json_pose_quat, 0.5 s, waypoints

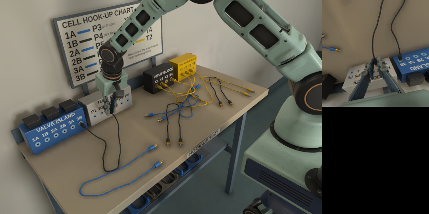R 634 217 91, 34 -1 -94, 2 100 -1, 13. Base. Camera -90 613 620, 61 -56 -55, -69 -72 -4
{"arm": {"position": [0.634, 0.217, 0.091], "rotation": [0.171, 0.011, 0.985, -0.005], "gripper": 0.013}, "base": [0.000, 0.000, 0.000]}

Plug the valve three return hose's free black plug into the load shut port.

{"arm": {"position": [0.659, 0.220, 0.058], "rotation": [0.171, 0.001, 0.985, -0.002], "gripper": 0.000}}
